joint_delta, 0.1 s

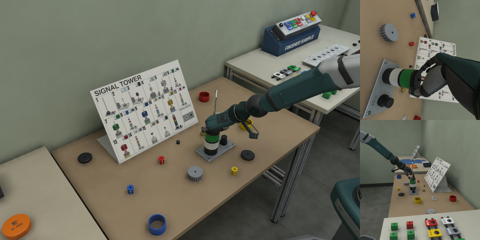R joints 44 16 117 -3 -49, 456 -409 123, -7 -57 -82, 99 -12 0, 33, tips 15 14 125, 16 79 125, 7 45 62. Torso joints 480. Base. Camera 769 405 827, -17 -78 -61, -98 22 1

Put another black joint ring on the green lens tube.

R498498501502501485t501508500i500492499m500500500 B500500500
